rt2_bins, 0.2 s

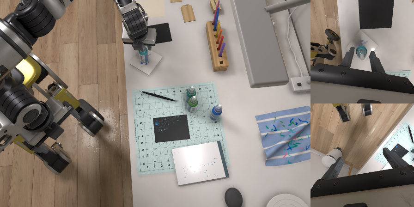R 340 25 283, 0 0 -100, 0 100 0, 110. L 257 442 104, -11 17 -98, 84 55 0, 43. Camera 680 70 990, -25 24 -94, 77 64 -4

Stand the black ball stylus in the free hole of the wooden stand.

0 128 128 128 128 128 128 0 131 125 148 128 128 130 156
